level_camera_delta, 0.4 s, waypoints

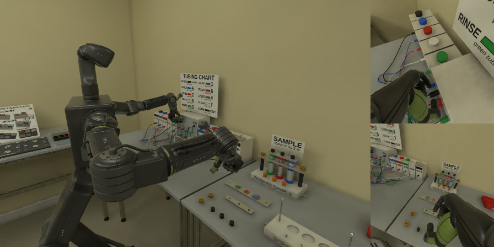R 124 377 670, -27 90 34, 78 0 63, 17, tips 17 24 107, 17 69 107, 6 43 74, -10 40 66, -21 39 60. L -44 440 1531, 56 83 -6, 56 -43 -71, 17, tips 17 -25 106, 17 -71 107, 7 -43 70, -10 -41 60, -22 -41 54. Base. Camera 1445, 0 28 96, 100 1 0

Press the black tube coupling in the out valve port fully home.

R500500500500501500501t500500501i500500500m499500499r500500500l501500499 L470460470500500500501t500501500i500501500m500500504r500499504l501502504 B500500500
